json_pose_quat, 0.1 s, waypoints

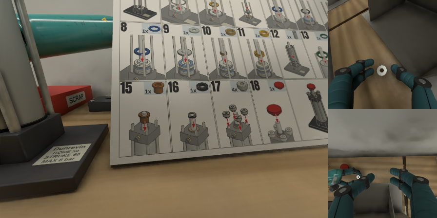R 575 -278 265, 34 0 -94, 1 -100 1, 33, tips 0 -26 145, 12 24 146, -12 24 146. L 536 -115 26, -21 -63 -75, -81 54 -24, 36, tips 0 27 146, 12 -26 146, -12 -26 146. Base. Head -9 17. Camera 187 -14 99, 94 -14 -30, -15 -99 0
{"right": {"position": [0.575, -0.278, 0.265], "rotation": [0.003, 0.985, 0.004, 0.172], "gripper": 0.033, "thumb": [0.000, -0.026, 0.145], "index": [0.012, 0.024, 0.146], "middle": [-0.012, 0.024, 0.146]}, "left": {"position": [0.536, -0.115, 0.026], "rotation": [0.246, 0.404, -0.842, 0.259], "gripper": 0.036, "thumb": [0.000, 0.027, 0.146], "index": [0.012, -0.026, 0.146], "middle": [-0.012, -0.026, 0.146]}, "base": [0.000, 0.000, 0.000], "head": [-0.151, 0.300]}

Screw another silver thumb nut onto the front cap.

{"right": {"position": [0.575, -0.278, 0.264], "rotation": [0.003, 0.985, 0.001, 0.172]}, "left": {"position": [0.537, -0.116, 0.021], "thumb": [0.000, 0.027, 0.145]}, "head": [-0.168, 0.301]}
